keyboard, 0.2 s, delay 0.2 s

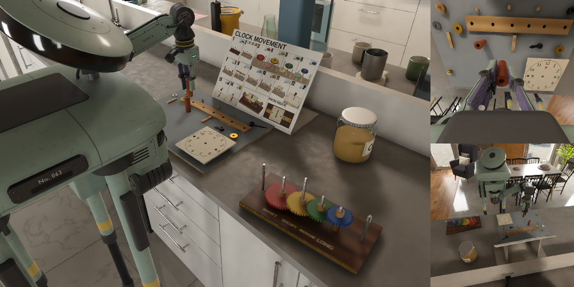R -121 552 1096, 0 100 1, 72 1 -70, 19. Base. Camera 719, -3 60 80, 100 5 0

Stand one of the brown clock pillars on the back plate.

> d27 r6 s47 q1 x9
